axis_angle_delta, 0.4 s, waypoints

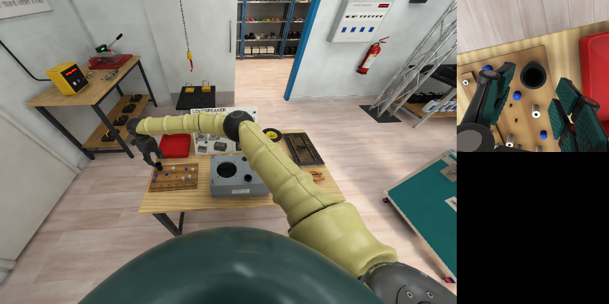R 716 362 106, -1 -1 -100, 86 -51 -1, 54. Base. Head -5 48. Camera 129 -6 783, 67 -6 -74, -9 -100 0

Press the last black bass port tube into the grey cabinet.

position: 0.7 1.6 -0.4; rotation: 0.45 -0.89 0.02 0.8
base: 0.0 0.0 0.0
head: 0.1 0.0
